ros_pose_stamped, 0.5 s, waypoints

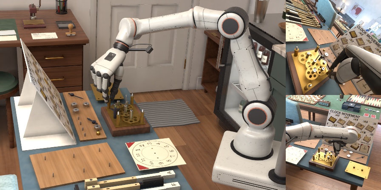R 642 107 85, 1 6 -100, 35 94 6, 1, tips 22 49 176, 23 78 178, 9 64 89, -15 61 79, -31 60 72. Base. Camera 70 1614 913, 25 -86 -45, -95 -31 7
pose: {position: {x: 0.6421, y: 0.1071, z: 0.0851}, orientation: {x: -0.177, y: -0.984, z: -0.029, w: 0.001}}
gripper: {position: 0.0008}
thumb: {thumb_x: 0.0217, thumb_y: 0.0490, thumb_z: 0.1765}
index: {index_x: 0.0229, index_y: 0.0780, index_z: 0.1784}
middle: {middle_x: 0.0092, middle_y: 0.0642, middle_z: 0.0888}
ring: {ring_x: -0.0146, ring_y: 0.0612, ring_z: 0.0792}
little: {little_x: -0.0312, little_y: 0.0597, little_z: 0.0720}
base: {forward: 0.0000, left: 0.0000, turn_left: 0.000}

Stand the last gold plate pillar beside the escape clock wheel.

pose: {position: {x: 0.6422, y: 0.1074, z: 0.0812}, orientation: {x: -0.177, y: -0.984, z: -0.029, w: 0.000}}
gripper: {position: 0.0039}
thumb: {thumb_x: 0.0215, thumb_y: 0.0463, thumb_z: 0.1766}
index: {index_x: 0.0224, index_y: 0.0806, index_z: 0.1785}
middle: {middle_x: 0.0091, middle_y: 0.0641, middle_z: 0.0886}
ring: {ring_x: -0.0150, ring_y: 0.0617, ring_z: 0.0789}
little: {little_x: -0.0305, little_y: 0.0596, little_z: 0.0719}
base: {forward: -0.0001, left: 0.0001, turn_left: 0.000}
